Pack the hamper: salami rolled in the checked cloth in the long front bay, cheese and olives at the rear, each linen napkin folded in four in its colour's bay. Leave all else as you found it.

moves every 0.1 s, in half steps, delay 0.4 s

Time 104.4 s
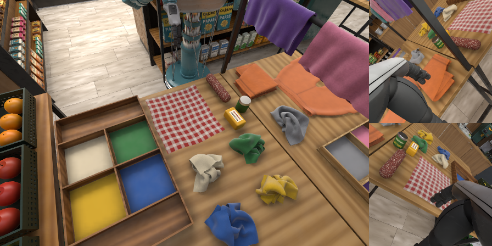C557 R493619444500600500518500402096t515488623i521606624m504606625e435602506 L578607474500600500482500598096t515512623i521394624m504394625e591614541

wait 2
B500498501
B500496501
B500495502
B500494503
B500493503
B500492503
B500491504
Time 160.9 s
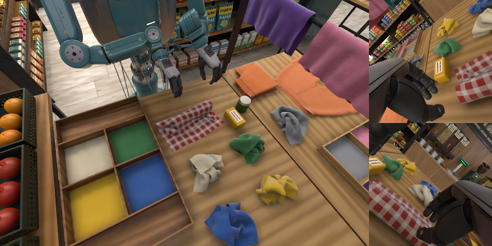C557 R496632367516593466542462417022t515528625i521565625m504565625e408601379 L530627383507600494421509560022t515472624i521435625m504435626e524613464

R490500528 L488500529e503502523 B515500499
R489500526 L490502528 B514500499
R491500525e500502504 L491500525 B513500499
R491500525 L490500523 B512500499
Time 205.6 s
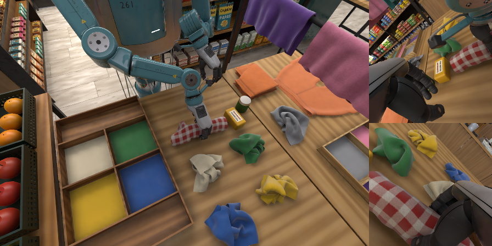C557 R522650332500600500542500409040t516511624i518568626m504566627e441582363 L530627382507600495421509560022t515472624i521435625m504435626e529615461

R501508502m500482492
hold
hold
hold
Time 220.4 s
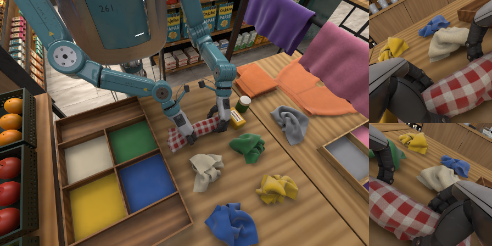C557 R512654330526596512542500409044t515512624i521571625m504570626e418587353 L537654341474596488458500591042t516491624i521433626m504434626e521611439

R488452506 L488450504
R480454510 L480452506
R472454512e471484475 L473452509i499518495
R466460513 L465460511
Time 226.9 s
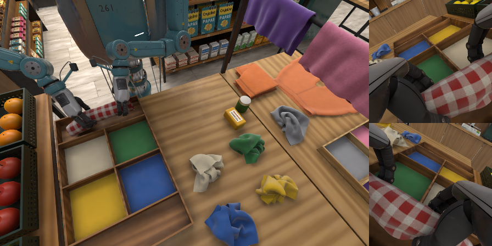C557 R413642340527596512542500409044t515512624i521572625m504570626e325563359 L439642350473596488458500591042t515491624i522433626m504435626e496612425

R499510503 L499510503
R499510503 L499510503
R499510503 L497510504
R500510504 L497510504
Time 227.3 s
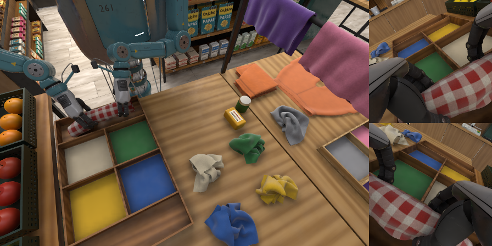C557 R413645340527596512542500409044t515512624i521572625m504570626e326564359 L439645351473596488458500591042t515491624i522433626m504435626e496612427

R500510504 L497510504
R499510503 L497510504
R499510503 L497508504
R500510504 L497508504
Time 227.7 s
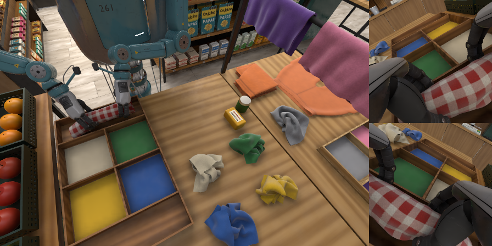C557 R413647341526596512542500409044t515512624i521572625m504570626e326566359 L438647352474596488458500591042t515491624i521433626m504435626e496613428

R500510504 L497510504
R499510503 L497510504
R499510503 L499510503500502500500
R499508503 L499510503
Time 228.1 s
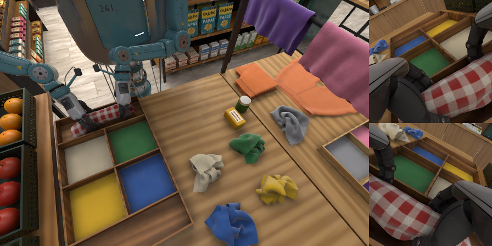C557 R413649342526596512542500409044t514512624i521572625m504570626e326567359 L438649353473596488458500591041t515491624i521433626m504435626e496613429

R501506502 L498508501
R500504500
hold
hold
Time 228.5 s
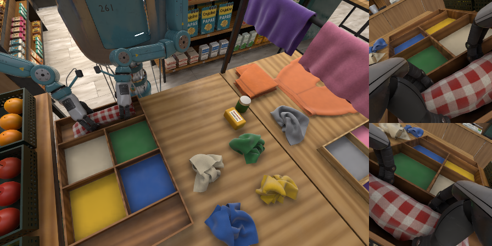C557 R413651342527596512542500409044t515512624i521572625m504570626e327568360 L438651353473596488458500591042t516491624i521433626m504435626e496614429

hold
L498500501500500500500
Rt502521497i499490498m500494498 Lt501476497i499511497m501505498
Rt501509500i500501500m500504500 Lt500488499i499496499m500492499
Rt501499500i500510500m500512499 L500498500t500497500i500485500m500483499
Rt501497500i500511500m500512499 Lt500501500i500485499m500485499
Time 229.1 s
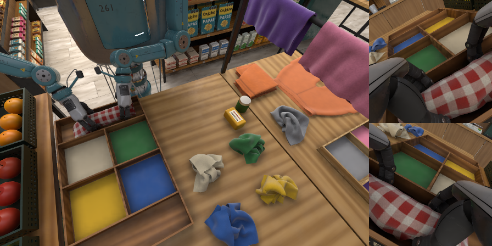C557 R413652342526596512542500409044t515512624i521572625m504570626e327568360 L438652353474596488458500591042t516491624i521433626m504435626e496614430

Rt500495500i500509500m500509500 Lt500504500i500487499m500485499
Ri500504500 Lt500503500i500496500m500487500
Rt500499500i500500499 Lt500501500m500488500
Ri500499500 Lm500489500
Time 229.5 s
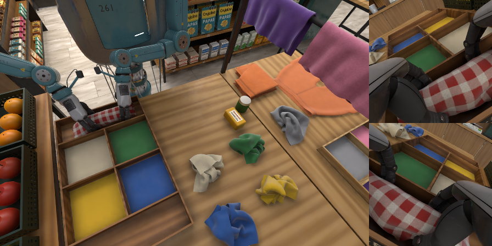C557 R413652342527596512542499409053t515513624i521580625m504580625e327568360 L437652354473596488458500591050t515488624i521420626m504424625e496614430

Li500501500m500490500
hold
Rt499498500 Lm500490501
hold
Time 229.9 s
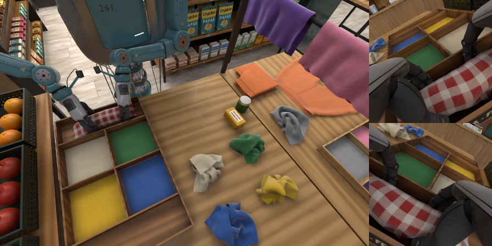C557 R413652342527596512542499409057t516512624i521584625m504584626e327568360 L437652354473596488458500591057t515489624i521416625m504418625e496614430

Rt499497500 Lt500502500
hold
Lt500503500
Rm500500499
Rt499497500
R500498500 L506498495
R498494501t498496500 L506494495t500503500
R499488503 L504488495t500504500
R501486502m500500501 L505484497t500502500e506496490
R500484500 L505484497t500499500m500494499
R500482500t500498499 L505484497
R500486500502500499500t501501500 L505486497m500497500
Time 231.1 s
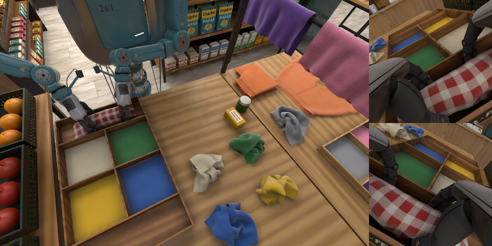C557 R412651342526596512542500409058t515510625i521584625m504584625e327568360 L437652354473596488458500591058t515490624i521417625m504416626e496614430

R499490498t501502500 L502490499t500499500m500502500
Lm500506500
R500498500 L500498500m500506500
hold
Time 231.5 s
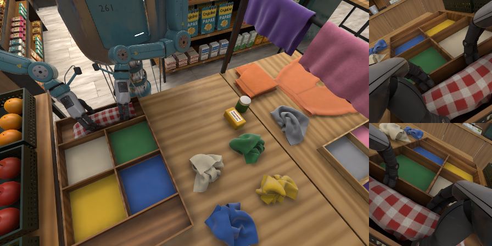C557 R412648343526596512542500409061t514508624i521584625m504584626e325566360 L437648354473596488458500591062t515491624i521417625m504410625e496613428

hold
R500492500t501498500i500503500m500502500 L501490502t500502500i500497500m500498500
R500482500t501492500i500508500m500508500 L501478502t500506500i500494500m500495500
R500470500498502501500t500490500i500510500m500510500 L503468501t500505500m500495500
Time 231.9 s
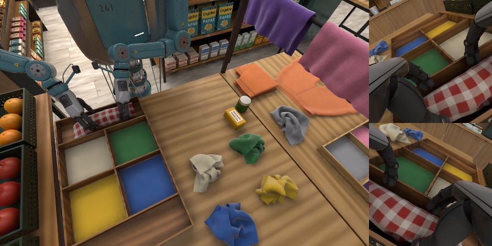C557 R412647343527595513542500409060t515509624i521584625m504584626e325565360 L438647354473596488458500591060t515490624i521417625m504415625e496613428

R502462499 L505460502499498498500
R503460496498500501500 L506458503
R502462495496500502500 L509460504500500496500
R504462495495500503500 L512462505501500493500e504492482
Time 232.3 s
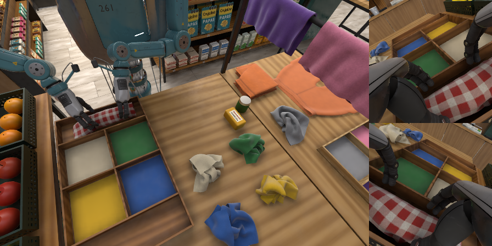C557 R412644343527596513542500409069t515505624i521589626m504589626e324563360 L438644354473596488458500591066t515494624i521412625m504413625e496613428

R505462493494500505500 L516462505500500491500
R508464489492500506500 L521462505500500491500
R510464486489500506500 L528464506502500490500
R512464485491500505500 L533466507502500490500
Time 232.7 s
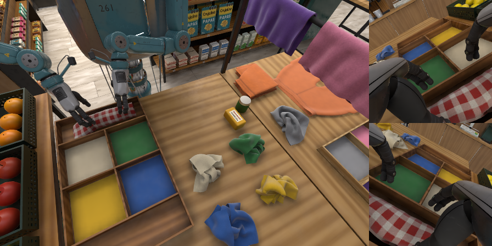C557 R413637342526596511542499409080t515499624i521594626m504594626e323560360 L439636354475596487458501591069t515495624i521411625m504411625e496612427

R513466482491500505500e510494484 L533470507501500493500e527488482
R511474483493500504500 L529476508501500493500e531486477
R510482484495500503500 L522484504e524488481
L513492502501500497500e513492491
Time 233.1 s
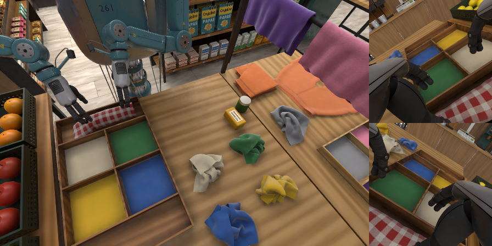C557 R414628339522598504542494409080t515499624i521594626m504594626e324559359 L445627356482598488458504591069t515495624i521411625m504411625e498611423

hold
R500500500
hold
B500500501
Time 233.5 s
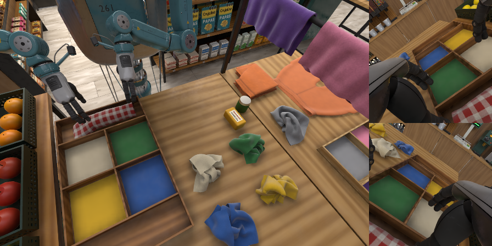C557 R417623335519598499542491410080t515499624i521594626m504594626e326558356 L451622357486598488458505591069t515495624i521411625m504411625e504608419

B501501507
B502503519
B504504533
B506506546
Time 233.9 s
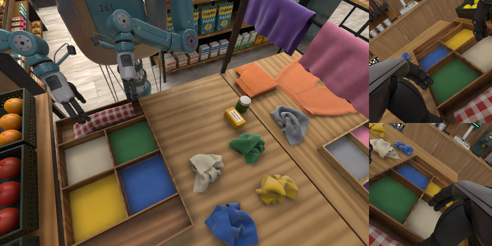C557 R417622335519598499542491410080t515499624i521594626m504594626e326558356 L451622357487598488458506591069t515495624i521411625m504411625e504608419

B507508556
B507509564
B507509569
B508509571
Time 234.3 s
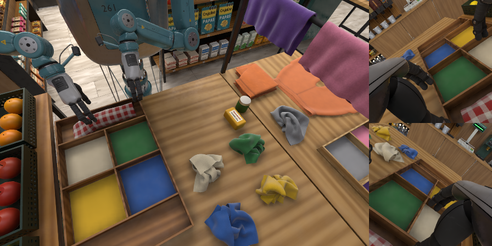C557 R427622334520598501548491413080t515499624i521594626m504594626e337558346 L459622358488598487451506587069t515495624i521411625m504411625e508608426

B508509570
B508509567
B507508562
B506507553
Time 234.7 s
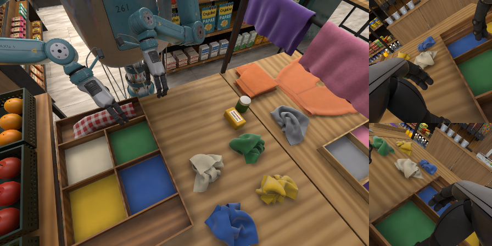C557 R454622334519598505565491425080t515499624i521594626m504594626e365558327 L481622365490598485435505575069t515495624i521411625m504411625e515608441

B505506542
B503504530
B502502516
hold
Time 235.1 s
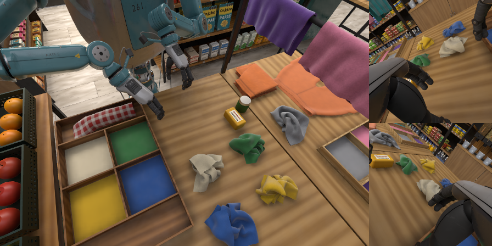C557 R481622340517598509579491439080t515499624i521594626m504594626e393558316 L501622375494598483421505561069t515495624i521411625m504411625e519608457

hold
hold
hold
hold
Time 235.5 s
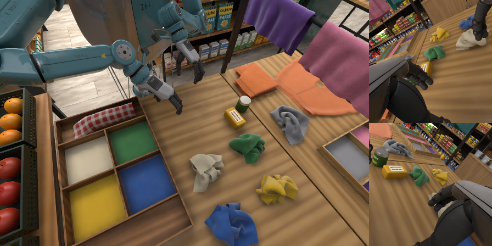C557 R490622344517598510584491446080t515499624i521594626m504594626e402558313 L508622381495598482416505554069t515495624i521411625m504411625e519608461

R513500502496494502500 L505500504t500497500i500502500m500502500
R530500505493488504500 L511500508502502499500t500494500i500505500m500505500
R548498509490480507500 L518502513504504500500m500505500
R558498512489474508500 L523502518504504500500t500495500i500505500m500505500
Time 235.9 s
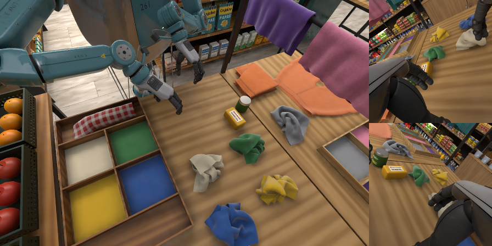C557 R490622344517598510583491446080t515499624i521594626m504594626e402558313 L507622380495598483416505554069t515495624i521411625m504411625e519608461

R564498514486472507500 L524502519504506500500t500496500i500505500m500505500
R566498513486472507500 L524504519504506500500t500501500i500501500m500501500
R566498513487472509500 L522504520504504500500t500494500i500504500m500502500
R564500514487472509500 L520502521503504501500t500499500i500502500m500502500
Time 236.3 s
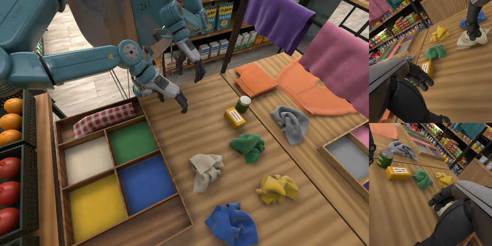C557 R495622345513599507588492453080t515499624i521594626m504594626e408561312 L509622382495599484417505556061t515490624i521415625m504415625e521608463

R561500513486472507500 L520504521504506500500t500495500i500504500
R561500513486472507500e573494505 L520504521504506500500t501486498i500510499m500506499
R563500512486474507500 L520504521504504498500t500501500i501500500m500501500
R564498514488476506500 L518506522504504500500t500504500i500497500
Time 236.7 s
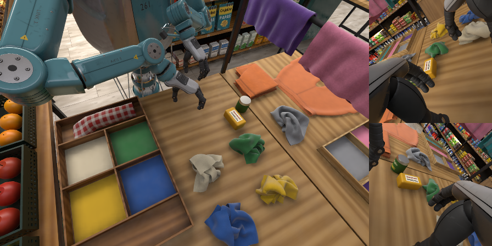C557 R511622348505600498597494476080t515499624i521594626m504594626e427566311 L515623387495599488419503559052t515486624i521420625m504419625e525608469

R560500516488480504500 L516506521504504500500
R560502516490484498500 L514504522504504500500m500499500e518492522
R558504517492486497500 L514504522504504498500
R559506519492486497500 L514506522504502498500
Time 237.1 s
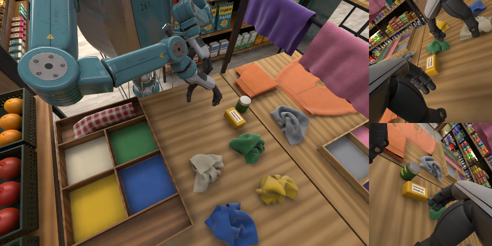C557 R524622350500599488600499497080t515499624i521594626m504594626e443565313 L519624392495599491422502562042t515481624i521424625m504422625e528607474

R559508521492486497500 L515508524504500498500
R557510522492486497500 L513508525504500498500
R557510522492488497500 L511508526503500496500
R558512524492488497500 L511508526503500496500
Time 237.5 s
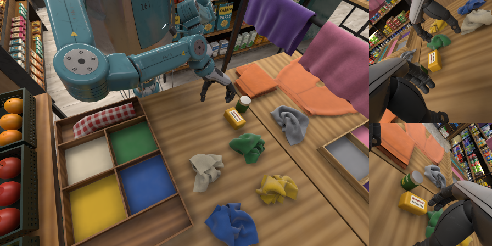C557 R537623353502598481600500509080t515499624i521594626m504594626e455565318 L522625397495600494424500565049t515485624i521421625m504421625e531606479

R556514525492486497500e550498535 L511508526504500498500
R557514527492486497500 L511508526504500498500
R557512527492486497500 L508510525503500496500
R552516527492486497500 L507512526504500495500
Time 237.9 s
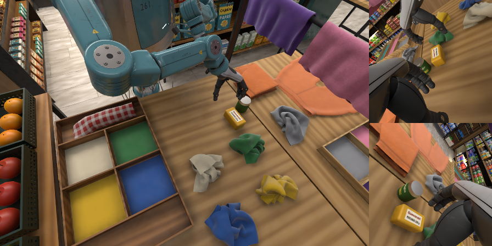C557 R550625358505597475598499519080t515499624i521594626m504594626e466567325 L525627402497600496424500565049t515485624i521421625m504421625e532605485

R543512523495488498500 L507508521
R531510516495492498500 L506504515
R515504508 L502502508
hold
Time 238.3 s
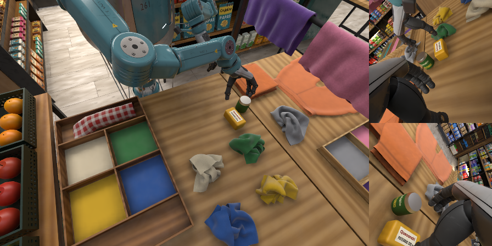C557 R562628363509595470596500529080t515499624i521594626m504594626e476567333 L527629408499600498424501565049t515485624i521421625m504421625e533604490

R500500500
hold
R503500501t500503500i500498500m500498500
R506504503t500504500m500499499
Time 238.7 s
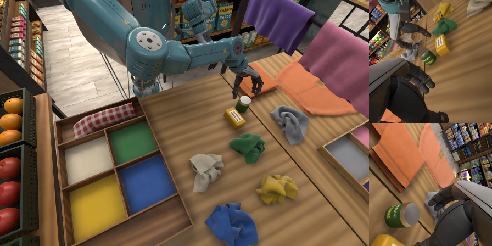C557 R568630366511594467594500534080t515499624i521594626m504594626e479567337 L528630411500600499424500565049t515485624i521421625m504421625e533604493

R512510505t501512501i500493501m500496500
R517518507t500503500i500499500m500499500
R522522507t500498500
R520524508502498499500
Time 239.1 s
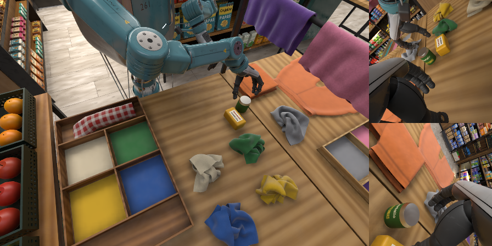C557 R568630367512594468594500534076t515501624i521593626m504593625e480567338 L528630411500600499424500565049t515485624i521421625m504421625e533604493

R514528506
R508530503500500500500
R504530500
R502530499
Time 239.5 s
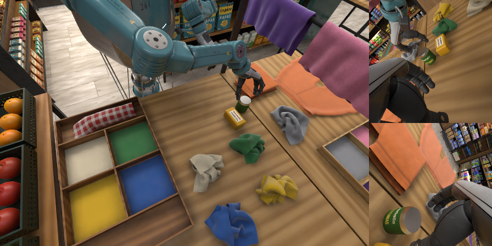C557 R573634368512594468594500534073t515503625i521591626m504591625e482569342 L528630411500600499424500565049t515485624i521421625m504421625e533604493

R502532499
R502526499
R500520500
R499512498
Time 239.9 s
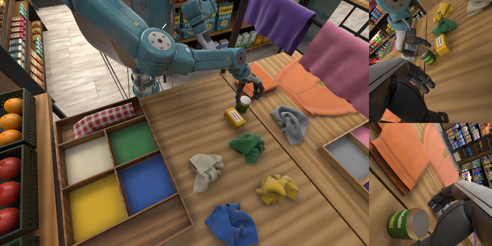C557 R574641368511594468594500534074t515503625i521591626m504591625e483573346 L528630411500600499424500565049t515485624i521421625m504421625e533604493

R500504500
hold
hold
Rt500501500i500498500m500497500
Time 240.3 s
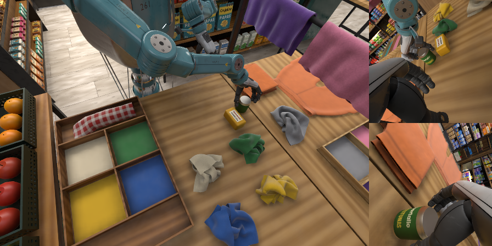C557 R574646368511594468594500534074t515503625i521591626m504591625e483575348 L528630411500600499424500565049t515485624i521421625m504421625e533604493

Rt500503500i500496500m500495500
Ri500496500m500495500
Rt500504500i500496500m500495500
Ri500496500m500495500
Rt500504500i500495500m500495500
Ri500495500m500495500
